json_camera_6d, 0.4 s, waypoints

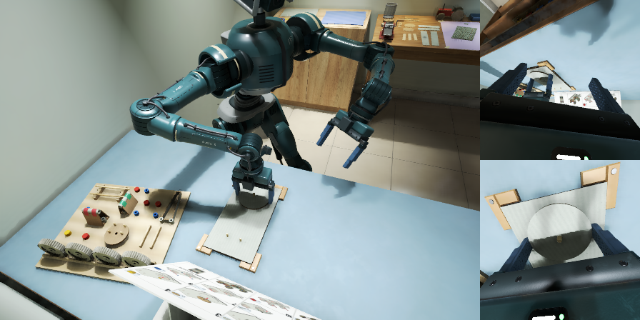R 45 114 872, 8 72 69, 92 21 -33, 103. L 290 -22 835, -43 80 41, 46 59 -67, 110. Base. Camera 712, -9 -72 -69
{"right": {"position": [0.045, 0.114, 0.872], "rotation": [0.378, -0.665, 0.644, 0.922, 0.207, -0.328], "gripper": 0.103}, "left": {"position": [0.290, -0.022, 0.835], "rotation": [0.779, 0.102, 0.619, 0.456, 0.586, -0.670], "gripper": 0.110}, "base": [0.000, 0.000, 0.000]}

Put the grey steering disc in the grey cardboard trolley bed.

{"right": {"position": [0.046, 0.115, 0.875], "rotation": [0.387, -0.662, 0.642, 0.918, 0.213, -0.334], "gripper": 0.097}, "left": {"position": [0.290, -0.022, 0.835], "rotation": [0.779, 0.101, 0.619, 0.456, 0.587, -0.669], "gripper": 0.110}, "base": [0.000, 0.000, 0.000]}
